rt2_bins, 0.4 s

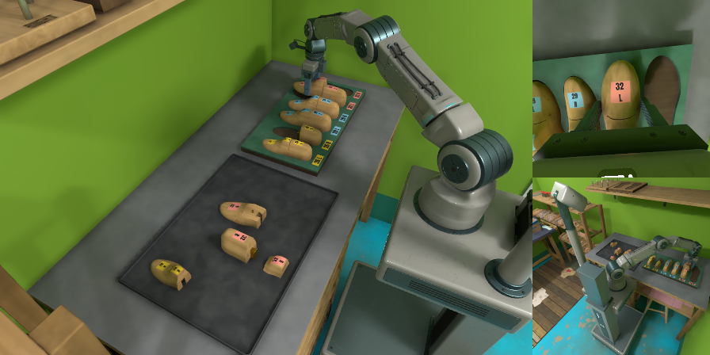R 593 -448 61, 0 0 -100, -3 -100 0, 69. Base. Camera 202 727 802, 31 -63 -71, -90 -44 0

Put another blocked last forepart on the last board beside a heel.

0 128 128 120 128 128 128 104 128 128 128
